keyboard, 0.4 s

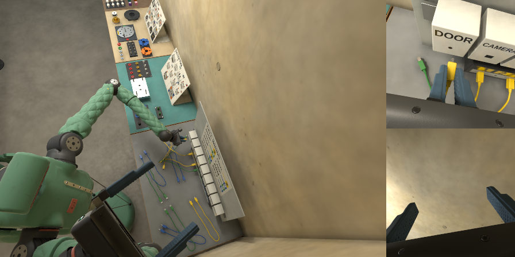R -4 342 49, 76 0 65, 60 36 -71, 110. L 74 1471 652, 65 73 21, 30 0 -95, 13. Base. Camera 2463, 9 89 45, 100 -10 0

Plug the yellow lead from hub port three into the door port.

R> d2 w1 L> d8 w9 j1 x13
